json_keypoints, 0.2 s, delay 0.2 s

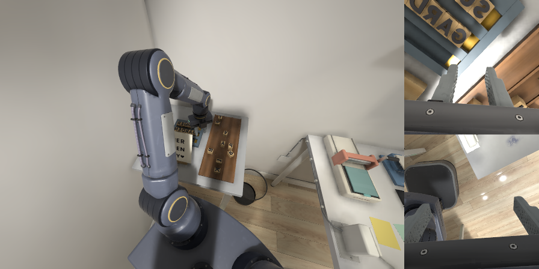R 296 -420 1234, 0 0 -100, 0 -100 0, 110. L 428 344 872, 0 0 -100, 85 -53 -1, 36. Base. Head 36 52. Camera 33 44 1483, 50 36 -79, 59 -81 0
{"right": {"points": [296.6, -419.7, 1354.4, 296.3, -354.6, 1234.5, 296.3, -484.6, 1234.4]}, "left": {"points": [428.9, 343.9, 991.5, 452.3, 329.6, 871.4, 404.7, 359.3, 871.7]}, "base": [0.0, 0.0, 0.000], "head": [0.630, 0.907]}

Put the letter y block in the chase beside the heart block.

{"right": {"points": [296.6, -419.6, 1354.4, 296.5, -354.5, 1234.5, 296.5, -484.5, 1234.4]}, "left": {"points": [439.7, 321.1, 991.8, 457.8, 299.8, 871.8, 421.3, 342.5, 871.9]}, "base": [0.1, 0.0, 0.000], "head": [0.628, 0.907]}
